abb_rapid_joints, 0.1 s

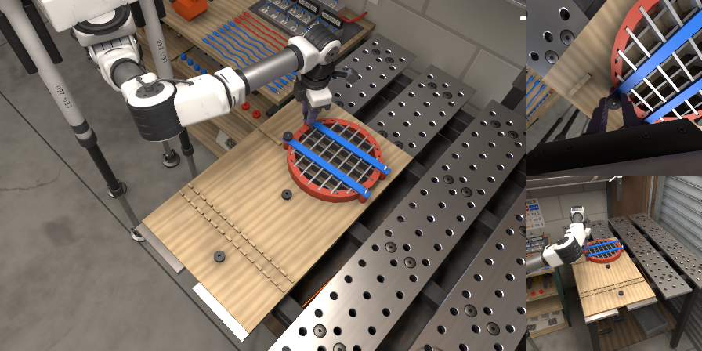R joints 12 109 -88 101 -71 88 19, 620 321 64, 0 -1 -100, 94 -34 0, 23. Torso joints 639. Base. Camera 1077 -176 859, -41 32 -85, 60 80 1
MoveAbsJ [12.1,109.2,-88.2,101.1,-70.8,88.4,19.0], vmax, fine, tool0;
g_MoveTo 22.8;
Set_torso [638.9];
Set_base [0.0,0.0,0.0];

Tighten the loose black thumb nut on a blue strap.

MoveAbsJ [11.9,109.0,-88.2,101.3,-71.4,88.3,49.4], vmax, fine, tool0;
g_MoveTo 0.0;
